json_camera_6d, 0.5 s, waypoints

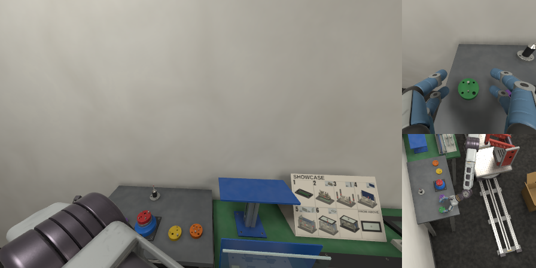R -487 358 628, -4 23 97, 100 0 4, 79, tips 18 -48 147, 18 47 147, -18 48 147, -18 -48 147. Camera 1510, 0 -94 -34
{"arm": {"position": [-0.487, 0.358, 0.628], "rotation": [-0.011, -0.974, 0.227, 0.999, -0.003, 0.038], "gripper": 0.079, "thumb": [0.018, -0.048, 0.147], "index": [0.018, 0.047, 0.147], "middle": [-0.018, 0.048, 0.147], "ring": [-0.018, -0.048, 0.147]}}

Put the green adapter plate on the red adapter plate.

{"arm": {"position": [-0.491, 0.376, 0.650], "rotation": [-0.010, -0.975, 0.223, 0.999, -0.002, 0.038], "gripper": 0.080, "thumb": [0.018, -0.048, 0.147], "index": [0.018, 0.047, 0.147], "middle": [-0.018, 0.048, 0.147], "ring": [-0.018, -0.048, 0.147]}}
